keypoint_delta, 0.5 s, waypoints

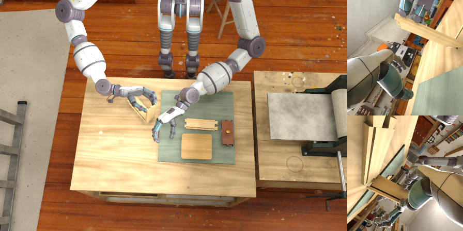R -157 1508 612, 66 0 -75, 74 14 65, 38, tips 21 32 153, 30 87 155, 6 93 155. L -75 1543 456, -13 62 -78, 78 54 30, 75, tips 22 -10 153, 30 -106 155, 6 -106 154. Base. Camera 1636, -2 94 35, 100 2 0

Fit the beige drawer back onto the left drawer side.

R485506489509508508488489489t503523493i499485496m500492498 L500500500504503501496498498t500500500i500499500m500500500 B500500500
